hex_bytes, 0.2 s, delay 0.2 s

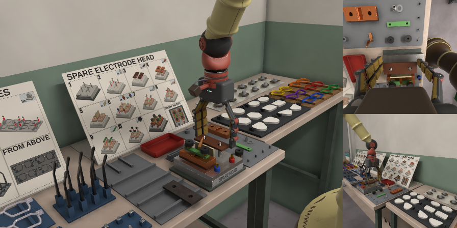R 109 439 867, 1 100 0, 67 0 -74, 105. Base. Camera 1342, -2 38 92, 100 5 0

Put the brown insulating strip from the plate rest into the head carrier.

8027FE811800800800486800800800
